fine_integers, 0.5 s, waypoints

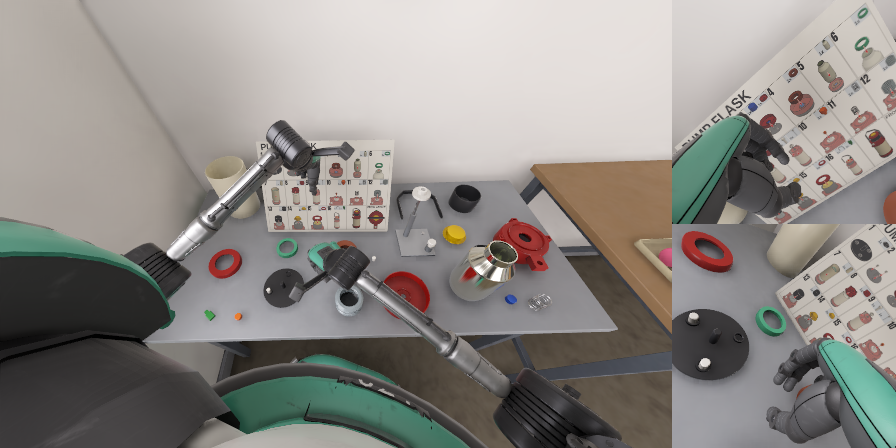R 349 164 775, 2 1 -100, 64 76 2, 25, tips 15 27 124, 24 67 125, 7 67 125, -10 40 66, -22 39 59. L 519 238 924, 0 0 -100, -96 -27 0, 12, tips 15 -28 125, 15 -66 125, 6 -44 74, -10 -40 66, -22 -39 59. Base. Head 19 48. Camera 106 25 1343, 57 22 -79, 32 -95 -2
34855,16366,77524,10728,29399,207,2510,1507,2673,12423,2358,6675,12517,672,6692,12523,-984,4039,6623,-2170,3940,5940,51906,23843,92398,-25047,18947,-30,1240,1504,-2752,12455,1507,-6630,12501,642,-4355,7403,-1012,-4023,6578,-2173,-3896,5933,0,0,0,3302,8392

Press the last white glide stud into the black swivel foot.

47107,3784,76085,17738,25783,-45,2744,1503,2543,12423,2358,6765,12517,672,6783,12524,-985,4039,6632,-2155,3941,5949,51896,23850,92421,-25046,18943,-24,1206,1551,-2805,12399,1489,-6592,12496,635,-4368,7427,-1014,-4026,6576,-2149,-3889,5936,-6,10,-3,3302,8388
